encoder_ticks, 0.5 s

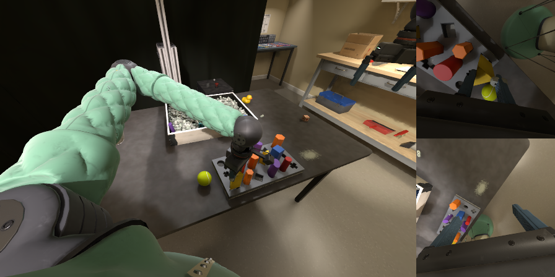R joints 91 45 -65 90 -90 115 -135, 834 -305 399, 0 0 -100, 0 -100 0, 110. L joints 95 39 -99 142 87 -84 -4, 453 61 139, 0 0 -100, -96 28 0, 40. Torso joints 580. Base. Head 24 42. Camera 139 33 595, 67 30 -68, 41 -91 0
3082,2556,1306,3069,1026,3357,515,110,3126,2491,922,3658,3039,1096,2007,40,580,0,0,2048,2324,2528

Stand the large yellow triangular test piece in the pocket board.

3082,2556,1306,3069,1026,3357,515,110,3118,2488,913,3660,3020,1096,2013,29,580,0,0,2048,2323,2528
